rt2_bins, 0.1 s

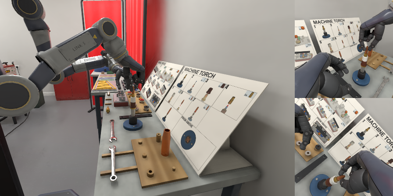R 511 -36 181, -1 1 -100, 96 30 0, 0, tips 9 38 124, 21 55 125, 6 45 72, -10 41 65, -21 40 58. L 479 111 151, -12 -66 -74, -90 39 -20, 25, tips 15 -27 124, 23 -67 126, 6 -67 126, -10 -40 66, -21 -40 59. Base. Camera 432 -605 328, 23 92 -32, 97 -23 4

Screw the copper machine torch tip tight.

0 128 128 128 128 128 128 251 128 128 128 128 128 128 128 128 128 128 128 128 128 128 128 128 128 128 128 128 128 188 128 128 128 128 128 128 128 128 128 128 128 128 128 128 128 128 128 128
